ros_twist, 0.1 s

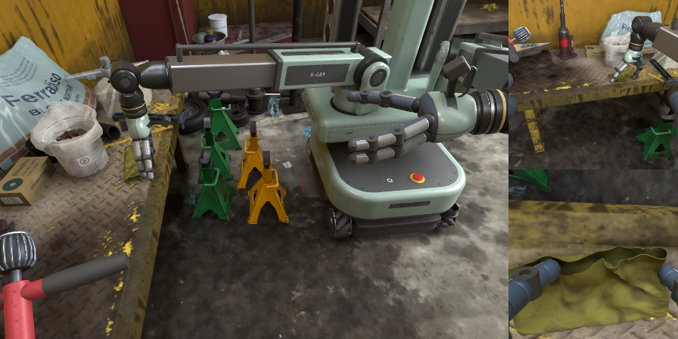R 230 -819 467, 4 -3 -100, 99 10 4, 96, tips 0 -36 143, 12 89 139, -12 64 147. L 540 -370 759, -27 -95 -18, -96 28 0, 126, tips 0 75 145, 12 -74 147, -12 -74 147. Camera 916 -546 1024, -73 3 -68, 8 100 -4

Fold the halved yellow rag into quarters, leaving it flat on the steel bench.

right_twist: {linear: {x: -0.005, y: 0.001, z: 0.005}, angular: {x: 0.00, y: -0.19, z: 0.00}}
right_gripper: {position: 0.096}
right_thumb: {thumb_x: 0.000, thumb_y: 0.000, thumb_z: 0.000}
right_index: {index_x: 0.000, index_y: 0.000, index_z: 0.000}
right_middle: {middle_x: 0.000, middle_y: 0.000, middle_z: 0.000}
left_twist: {linear: {x: 0.000, y: 0.000, z: 0.000}, angular: {x: 0.00, y: 0.00, z: 0.00}}
left_gripper: {position: 0.126}
left_thumb: {thumb_x: 0.000, thumb_y: 0.000, thumb_z: 0.000}
left_index: {index_x: 0.000, index_y: 0.000, index_z: 0.000}
left_middle: {middle_x: 0.000, middle_y: 0.000, middle_z: 0.000}
